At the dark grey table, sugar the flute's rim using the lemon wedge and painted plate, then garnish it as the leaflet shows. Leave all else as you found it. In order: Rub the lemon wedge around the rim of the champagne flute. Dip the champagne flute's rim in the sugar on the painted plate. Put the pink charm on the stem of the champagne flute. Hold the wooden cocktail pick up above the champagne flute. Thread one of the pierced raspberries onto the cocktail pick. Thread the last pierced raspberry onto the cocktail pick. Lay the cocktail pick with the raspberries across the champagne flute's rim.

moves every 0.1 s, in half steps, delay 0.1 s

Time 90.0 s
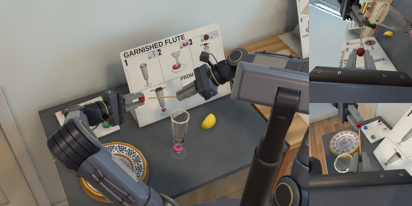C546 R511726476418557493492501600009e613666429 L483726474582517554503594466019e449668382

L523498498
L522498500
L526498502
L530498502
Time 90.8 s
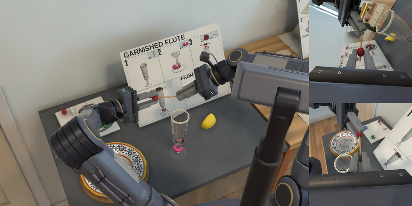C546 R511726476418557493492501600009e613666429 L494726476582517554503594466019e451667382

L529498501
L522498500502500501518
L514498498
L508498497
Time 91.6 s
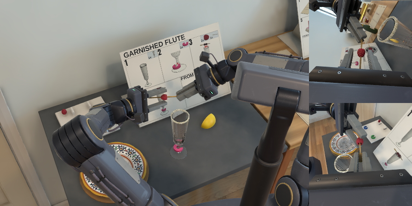C546 R511726476418557493492501600009e613666429 L501725476582517554503594466037e452666383

hold
hold
hold
hold
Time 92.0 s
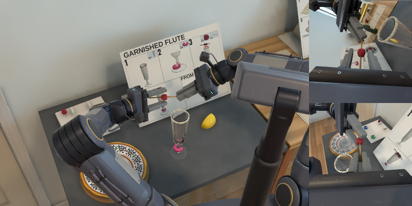C546 R511726476418557493492501600009e613666429 L501725476582517554503594466037e452666383

L499500497
hold
hold
hold
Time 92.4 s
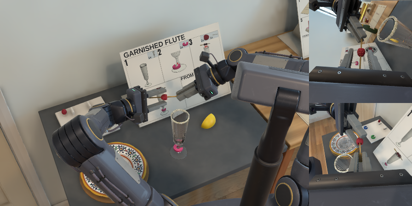C546 R511726476418557493492501600009e613666429 L501726476582517554503594466037e452666383

hold
hold
hold
hold
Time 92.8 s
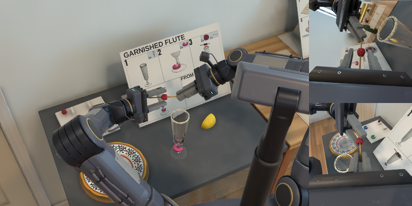C546 R511726476418557493492501600009e613666429 L501726476582517554503594466037e452666383

hold
hold
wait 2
L494498495
L485496490
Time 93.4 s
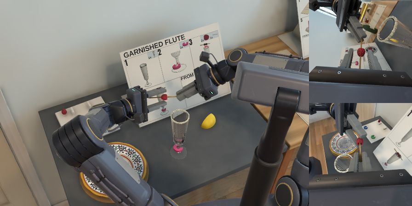C546 R511726476418557493492501600009e613666429 L501726476582517554503594466037e452666383

L468494484
L454494480
L439500484496498505500
L427512491491496513495
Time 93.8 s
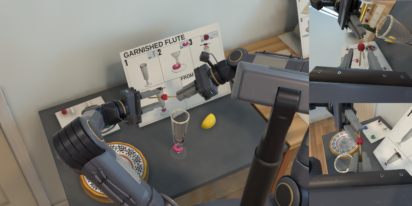C546 R511726476418557493492501600009e613666429 L495725473582517554503594466037e453666380

L418528509484494523500
L407540526476492535500
L399552542471488546506
L393560550468484551500
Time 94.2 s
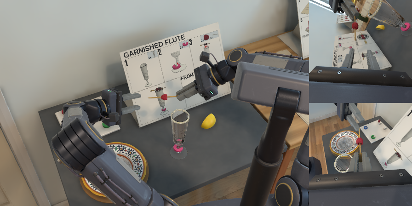C546 R511726476418557493492500600009e613666429 L477730475576536554489589456032e452666381

L388560552468480556500
L386556551467478558500
L387554549470478557500
L384556550472478557500
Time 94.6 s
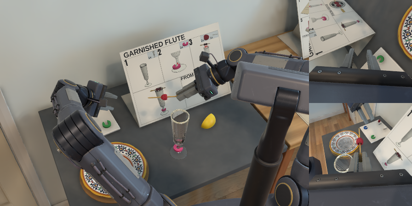C546 R511726476418557493492500600009e613666429 L453743486547574549465566433032e451669390

L381558551474476558500
L382556549475476559500
L385552548479476561500
L388548547479478561500
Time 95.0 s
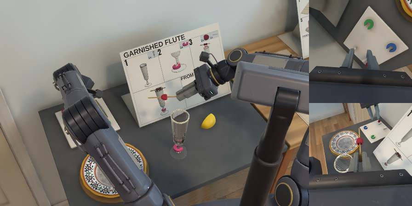C546 R511726476418557493492500600009e613666429 L427756497504593536457535417032e453674407

L396540545482478556500
L410530538486482547500
L436520526491488536500
L461514516495492524500
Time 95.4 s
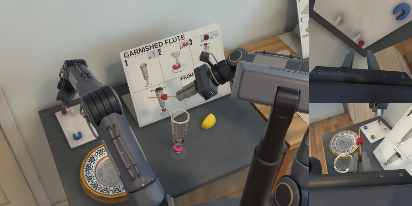C546 R511726476418557493492500600009e613666429 L405765506464591521462506408032e459685427

L484506506
hold
L501498498
hold
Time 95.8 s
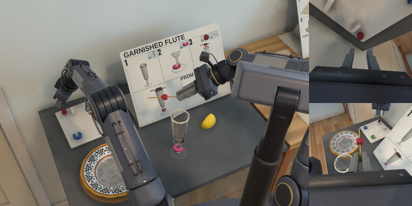C546 R511726476418557493492500600009e613666429 L399767509453587517465500406032e461690433

hold
hold
hold
hold
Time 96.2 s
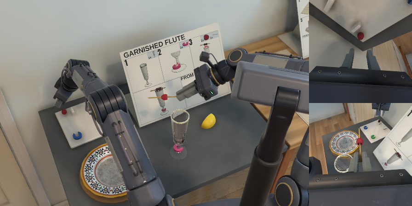C546 R511726476418557493492501600009e613666429 L399767509453587518465500406032e461690433

hold
hold
hold
hold
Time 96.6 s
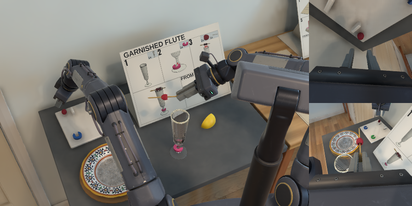C546 R511726476418557493492501600009e613666429 L399767509454587518465500406032e461690433

hold
hold
hold
hold
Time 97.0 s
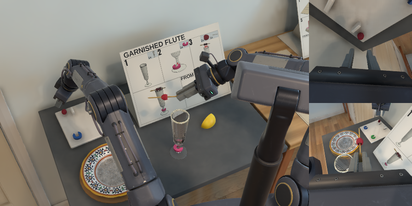C546 R511726476418557493492501600009e613666429 L399767509454587518465500406032e461690433

hold
hold
hold
hold
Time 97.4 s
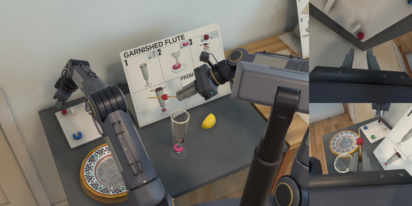C546 R511726476418557493492501600009e613666429 L399767509454587518465500406032e461690433

hold
hold
hold
hold
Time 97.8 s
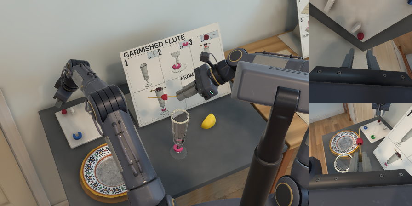C546 R511726476418557493492501600009e613666429 L399767509454587518465500406032e461690433

hold
hold
hold
hold
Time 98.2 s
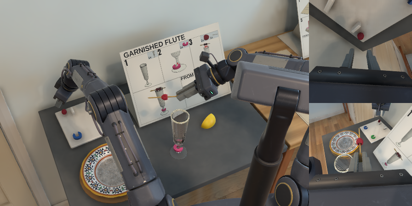C546 R511726476418557493492501600009e613666429 L399767509454587518465500406032e461690433

hold
hold
hold
hold
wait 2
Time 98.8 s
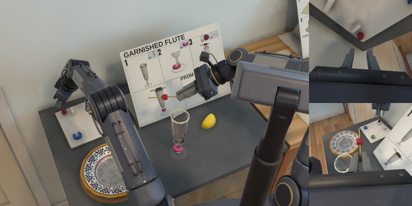C546 R511726476418557493492501600009e613666429 L399767509454587518465500406032e461690433

L501506498
L503516499
L503528499
L502538501
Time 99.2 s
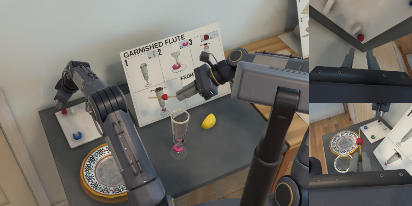C546 R511726476418557493492501600009e613666429 L399769509454587518465500406032e461691433

L502544501
L503540499
L503532499
L501520498
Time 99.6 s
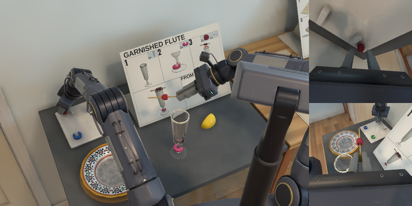C546 R511726476418557493492501600009e613666429 L400778509454587517465500406032e461694436

L501510498
L499504497
L500500500
hold
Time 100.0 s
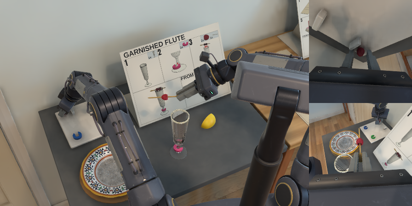C546 R511726476418557493492501600009e613666429 L399781509454587517465500406032e461696437

hold
L502498496500500500497
L502498496500500500496
L501496498501500503508
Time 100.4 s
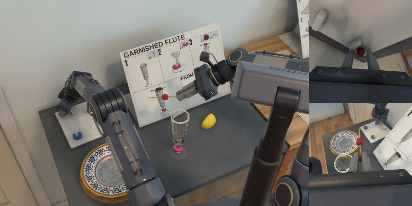C546 R511726476418557493492501600009e613666429 L399781509454587517465500406032e461696437

L501496498501500503497
L501498498500500500500
hold
hold
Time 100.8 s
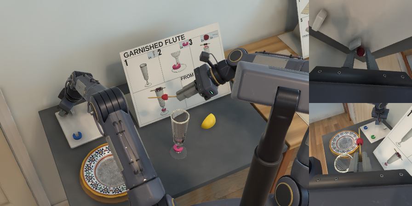C546 R511726476418557493492501600009e613666429 L399781509453587518465500406025e461696437

L501498498500500500497
hold
L501498498500500500497
hold
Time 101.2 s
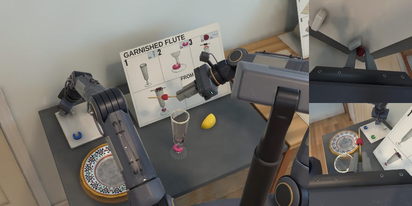C546 R511726476418557493492501600009e613666429 L399781509453587517465500406021e461696437

hold
hold
L503496499500500500497
L503496499500500500496
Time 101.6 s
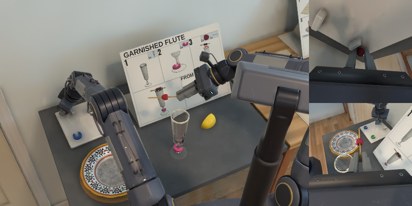C546 R511726476418557493492501600009e613666429 L399781509453587517465500406019e461696437

L501498498500500500508
hold
L501498498
hold
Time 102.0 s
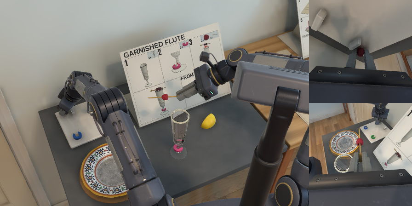C546 R511726476418557493492501600009e613666429 L399781509453587517465500406019e461696437

hold
hold
hold
hold
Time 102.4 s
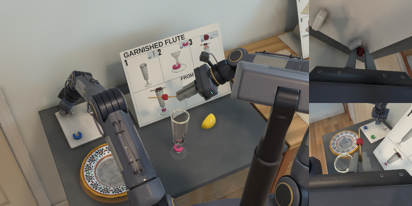C546 R511726476418557493492501600009e613666429 L399781510453587517465500406019e461696437

hold
hold
hold
hold
hold
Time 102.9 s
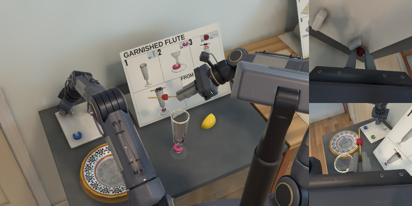C546 R511726476418557493492501600009e613666429 L399781510453587517465500406019e461696437

hold
L501490498
L503480499
L509466495502502496500
L520456490505504489500
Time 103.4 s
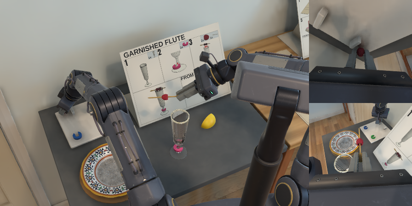C546 R511726476418557493492501600009e613666429 L399779510453587517465500406019e461695436

L541448480507508477500
L561444472509514464500
L583440463515520452500
L600440455519522443500
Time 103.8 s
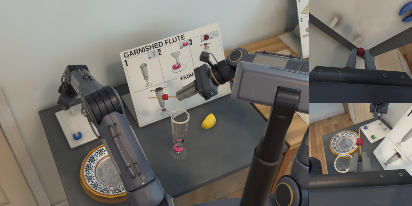C546 R511726476418557493492501600009e613666429 L407769506469592524461510409019e458685426

L608438453521524439500
L613436451525526436500
L614434449528526438500
L612432448530524439500
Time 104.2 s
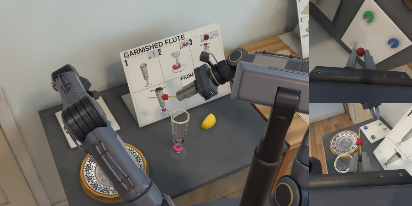C546 R511726476418557493492501600009e613666429 L429756497513591540457541420019e450675405

L610432447530524439500
L606432447532522440500
L604428446533520441500
L602428445534518443500
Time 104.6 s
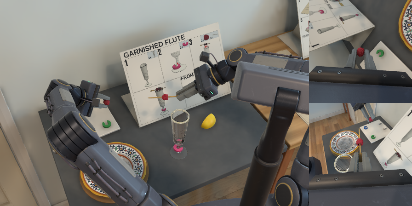C546 R511726476418557493492501600009e613666429 L452742486555565552470574439019e447671389

L597434452532516449500
L589442459529514454500
L573460473520510468500
L556476485514506480500
